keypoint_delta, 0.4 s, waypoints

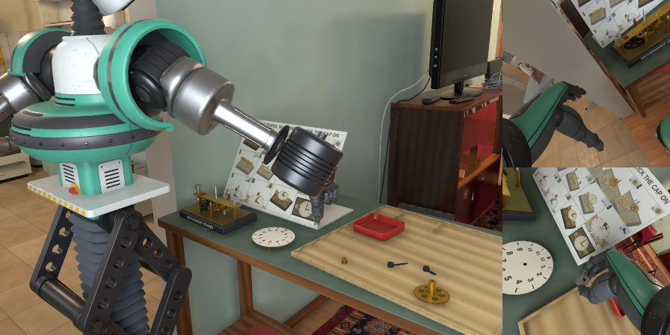R 158 496 1148, 0 100 0, 19 0 98, 15, tips 14 31 124, 24 64 125, 6 60 125, -10 43 56, -22 42 51. L -455 449 1377, 0 100 0, -68 0 -73, 96, tips 15 12 123, 21 -106 124, 4 -106 125, -13 -107 122, -28 -104 102. Base. Camera 1390, -1 29 96, 100 5 0

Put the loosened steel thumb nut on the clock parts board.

R552526474499500515501500484t502515495i499490496m500494497r500500500l501499501 L500500500
